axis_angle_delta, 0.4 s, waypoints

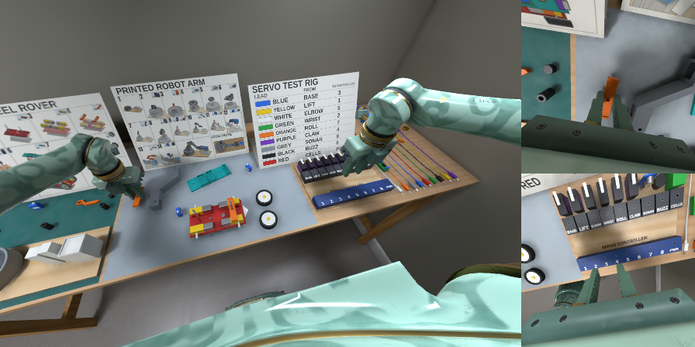R 383 -355 141, 0 0 -100, 2 -100 0, 31. L 534 317 23, 0 0 -100, -6 -100 0, 17. Base. Camera 134 -18 535, 60 -15 -78, -24 -97 0

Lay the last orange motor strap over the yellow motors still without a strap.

right position: 0.0 0.0 0.0; rotation: -0.84 0.54 0.00 0.1
left position: -1.2 -1.9 7.7; rotation: 0.12 0.58 0.81 0.3; gripper: 0.9
base: 0.0 0.0 0.0
